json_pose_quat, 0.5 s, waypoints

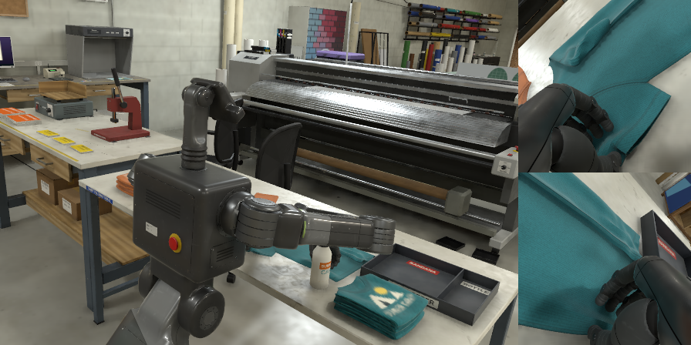R 472 -120 16, 0 -15 -99, 98 -22 4, 24, tips 14 26 124, 21 65 125, 4 65 125, -12 64 122, -28 66 109. L 391 135 16, 1 0 -100, -100 -1 -1, 24, tips 15 -28 124, 21 -67 125, 4 -67 125, -13 -65 122, -28 -67 109. Base. Camera -703 -870 778, 71 64 -31, 68 -73 6
{"right": {"position": [0.472, -0.120, 0.016], "rotation": [0.059, 0.779, 0.623, -0.046], "gripper": 0.024, "thumb": [0.014, 0.026, 0.124], "index": [0.021, 0.065, 0.125], "middle": [0.004, 0.065, 0.125], "ring": [-0.012, 0.064, 0.122], "little": [-0.028, 0.066, 0.109]}, "left": {"position": [0.391, 0.135, 0.016], "rotation": [0.002, -0.710, 0.705, -0.004], "gripper": 0.024, "thumb": [0.015, -0.028, 0.124], "index": [0.021, -0.067, 0.125], "middle": [0.004, -0.067, 0.125], "ring": [-0.013, -0.065, 0.122], "little": [-0.028, -0.067, 0.109]}, "base": [0.000, 0.000, 0.000]}

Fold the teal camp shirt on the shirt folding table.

{"right": {"position": [0.480, -0.123, 0.014], "gripper": 0.009, "thumb": [0.015, 0.032, 0.124], "index": [0.021, 0.055, 0.125], "middle": [0.004, 0.055, 0.125], "ring": [-0.012, 0.052, 0.121], "little": [-0.028, 0.057, 0.109]}, "left": {"position": [0.401, 0.136, 0.014], "rotation": [-0.001, -0.707, 0.707, 0.000], "gripper": 0.007, "thumb": [0.015, -0.036, 0.124], "index": [0.021, -0.057, 0.125], "middle": [0.004, -0.057, 0.125], "ring": [-0.013, -0.053, 0.121], "little": [-0.028, -0.057, 0.109]}}
